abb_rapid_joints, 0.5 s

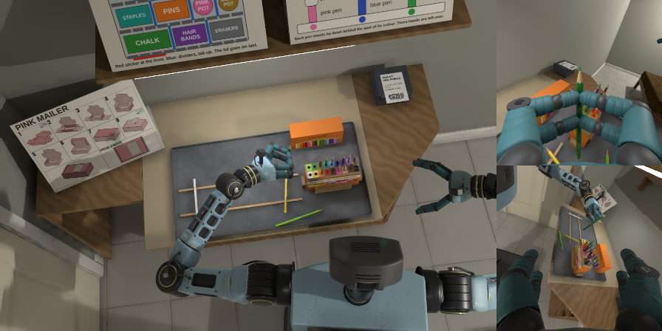R joints 10 62 21 129 -54 80 -156, 356 -180 318, 15 88 -45, 87 10 49, 112, tips 19 -66 131, 19 66 131, -19 66 131, -19 -66 131. L joints -5 68 4 126 -68 33 -120, 483 176 231, 57 -79 -23, -77 -61 20, 0, tips 19 7 108, 19 -6 108, -19 -7 108, -19 7 108. Torso joints 604. Base. Camera -169 115 1729, 38 12 -92, 6 -99 -10
T_ROB_R: MoveAbsJ [9.8,61.7,21.1,129.3,-54.1,80.1,-156.1], vmax, fine, tool0;
T_ROB_R: g_MoveTo 111.7;
T_ROB_R: Set_thumb [18.6,-65.8,130.7];
T_ROB_R: Set_index [18.6,66.2,130.6];
T_ROB_R: Set_middle [-18.6,66.1,131.0];
T_ROB_R: Set_ring [-18.6,-65.9,131.2];
T_ROB_L: MoveAbsJ [-4.7,68.2,3.6,126.5,-67.6,32.8,-119.5], vmax, fine, tool0;
T_ROB_L: g_MoveTo 0.0;
T_ROB_L: Set_thumb [18.6,7.0,107.5];
T_ROB_L: Set_index [18.6,-6.5,107.7];
T_ROB_L: Set_middle [-18.6,-6.6,107.8];
T_ROB_L: Set_ring [-18.6,6.8,107.8];
Set_torso [604.1];
Set_base [0.0,0.0,0.0];

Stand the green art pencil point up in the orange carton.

T_ROB_R: MoveAbsJ [9.8,61.6,21.2,129.4,-54.1,80.1,-156.1], vmax, fine, tool0;
T_ROB_R: Set_index [18.6,66.1,130.7];
T_ROB_R: Set_middle [-18.6,66.4,130.8];
T_ROB_R: Set_ring [-18.6,-66.3,130.6];
T_ROB_L: MoveAbsJ [9.2,54.5,-14.5,125.9,-76.7,25.1,-130.5], vmax, fine, tool0;
T_ROB_L: Set_thumb [18.6,2.3,103.9];
T_ROB_L: Set_index [18.6,0.4,102.4];
T_ROB_L: Set_middle [-18.6,0.9,102.0];
T_ROB_L: Set_ring [-18.6,-0.8,102.0];
Set_base [0.0,-0.1,0.0];
